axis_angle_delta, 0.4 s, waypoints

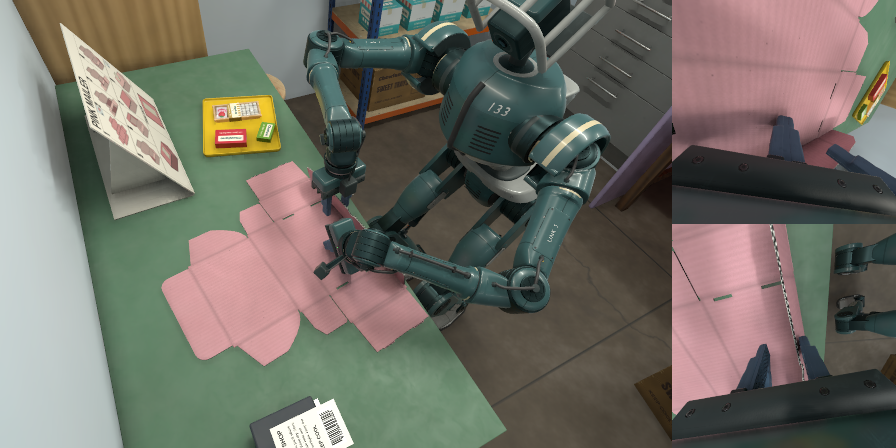R 473 -21 74, -1 0 -100, -100 -4 1, 41. L 521 34 18, -2 -65 -76, -4 -76 65, 0. Base. Camera 864 487 823, -38 -49 -79, -84 54 7

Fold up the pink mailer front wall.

right position: 1.0 0.0 -0.4; rotation: 0.00 -0.99 -0.12 0.9; gripper: 4.1
left position: -0.2 -0.1 -0.3; rotation: 0.60 0.67 -0.43 1.1; gripper: 0.1
base: 0.0 0.0 0.0
